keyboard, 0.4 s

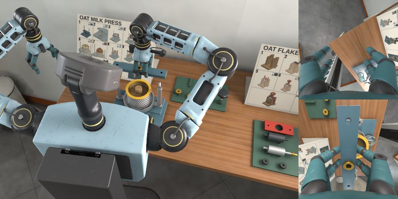R -37 812 764, 0 100 -1, -26 -1 -96, 30, tips 19 -23 130, 19 24 131, -19 24 131, -19 -23 131. L -456 813 815, 0 100 0, 71 0 70, 84, tips 18 50 131, 19 -50 131, -19 -50 131, -19 50 131. Base. Camera 1083, -1 80 60, 100 2 0

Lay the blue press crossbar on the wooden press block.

R> a2 f1 s10 k1 x15 L> x1
